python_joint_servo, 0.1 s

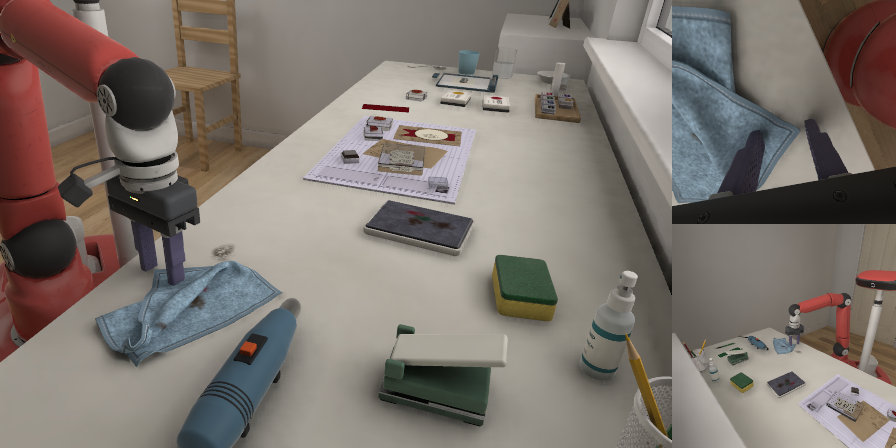R joints -22 1 2 100 0 79 -95, 415 159 756, -1 0 -100, -88 -48 1, 42. Torso joints 194. Camera 1025 84 1134, -78 42 -47, 45 89 3
arm.servo_j([-0.376, 0.010, 0.041, 1.753, 0.003, 1.383, -1.649])
arm.gripper.move(0.042)
torso.move(0.194)

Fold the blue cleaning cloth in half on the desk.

arm.servo_j([-0.377, 0.010, 0.043, 1.764, 0.002, 1.370, -1.644])
